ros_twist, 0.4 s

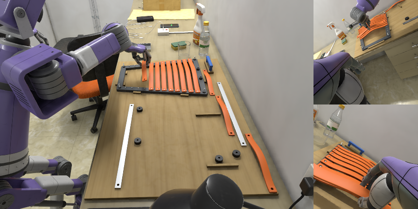R 659 -54 875, 16 -21 -96, 58 -77 26, 19, tips 15 29 124, 24 62 126, 6 63 126, -10 37 62. L 303 357 986, 0 0 -100, -82 57 0, 96, tips 15 12 123, 21 -106 124, 4 -106 125, -13 -107 122. Base. Camera -205 -832 1479, 62 50 -61, 61 -79 -3

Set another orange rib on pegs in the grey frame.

right_twist: {linear: {x: -0.012, y: 0.001, z: -0.076}, angular: {x: 0.00, y: 0.00, z: 0.00}}
right_gripper: {position: 0.004}
right_thumb: {thumb_x: 0.000, thumb_y: 0.000, thumb_z: 0.000}
right_index: {index_x: 0.000, index_y: 0.000, index_z: 0.000}
right_middle: {middle_x: 0.000, middle_y: 0.000, middle_z: 0.000}
right_ring: {ring_x: 0.000, ring_y: 0.000, ring_z: 0.000}
left_twist: {linear: {x: 0.000, y: 0.000, z: 0.000}, angular: {x: 0.00, y: 0.00, z: 0.00}}
left_gripper: {position: 0.096}
left_thumb: {thumb_x: 0.000, thumb_y: 0.000, thumb_z: 0.000}
left_index: {index_x: 0.000, index_y: 0.000, index_z: 0.000}
left_middle: {middle_x: 0.000, middle_y: 0.000, middle_z: 0.000}
left_ring: {ring_x: 0.000, ring_y: 0.000, ring_z: 0.000}
cmd_vel: {linear: {x: -0.001, y: 0.000}, angular: {z: 0.001}}
